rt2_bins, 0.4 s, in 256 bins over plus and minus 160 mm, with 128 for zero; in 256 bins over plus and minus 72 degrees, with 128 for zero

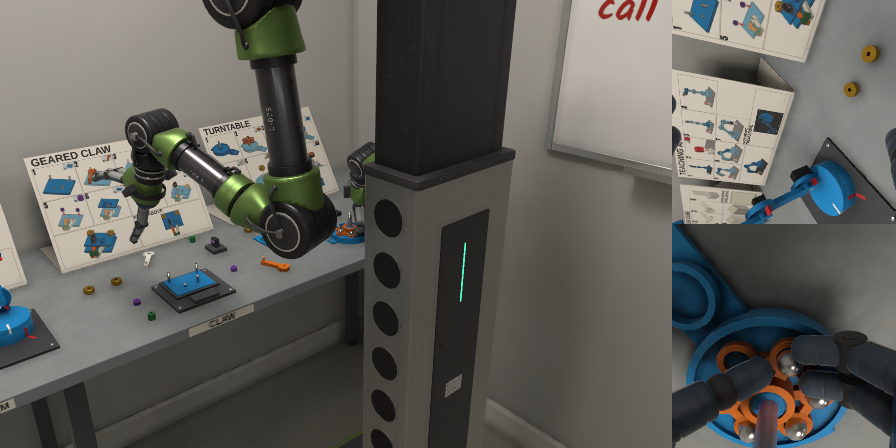R 385 -281 20, 0 0 -100, -85 52 0, 12, tips 0 -15 129, 12 13 131, -12 15 131. L 464 341 232, 80 21 -56, -54 -14 -83, 126, tips 0 75 145, 12 -74 147, -12 -74 147. Base. Camera -733 751 692, 70 -59 -39, -65 -76 -1

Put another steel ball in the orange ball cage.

0 128 129 136 128 128 128 225 128 127 129 128 129 128 128 128 128 128 128 128 128 128 128 0 128 128 128 128 128 128 128 128 128 128 128 128
